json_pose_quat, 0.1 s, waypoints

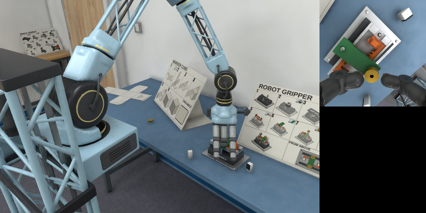R 539 -224 95, -2 -1 -100, -85 -53 3, 26, tips 0 -26 158, 30 122 159, 0 23 160, -30 120 160. Base. Camera -289 -628 717, 67 60 -44, 64 -77 -6
{"arm": {"position": [0.539, -0.224, 0.095], "rotation": [0.012, 0.874, -0.485, -0.008], "gripper": 0.026, "thumb": [0.000, -0.026, 0.158], "index": [0.030, 0.122, 0.159], "middle": [0.000, 0.023, 0.160], "ring": [-0.030, 0.120, 0.160]}, "base": [0.000, 0.000, 0.000]}

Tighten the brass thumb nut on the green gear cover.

{"arm": {"position": [0.541, -0.225, 0.095], "rotation": [0.012, 0.997, -0.081, -0.001], "gripper": 0.025, "thumb": [0.000, -0.027, 0.159], "index": [0.030, 0.124, 0.157], "middle": [0.000, 0.023, 0.161], "ring": [-0.030, 0.124, 0.157]}}
